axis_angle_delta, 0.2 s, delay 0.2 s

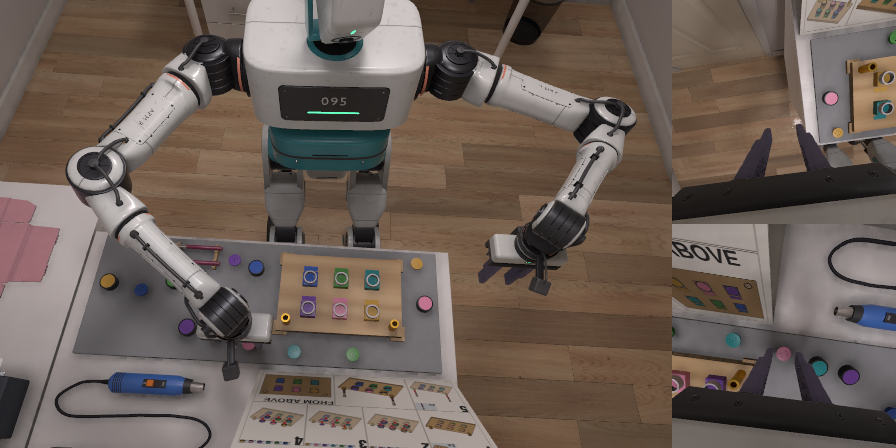R 530 -177 45, -1 0 -100, -6 -100 0, 41. L 415 350 131, 0 0 -100, -6 -100 0, 45. Base. Camera 706 -35 989, -43 5 -90, 2 100 5

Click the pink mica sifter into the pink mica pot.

right position: -0.1 0.0 -0.6; rotation: 0.28 -0.95 0.11 0.5
left position: 0.0 0.0 0.0; rotation: -0.83 0.47 0.31 0.1; gripper: 4.4
base: 0.0 0.0 0.0
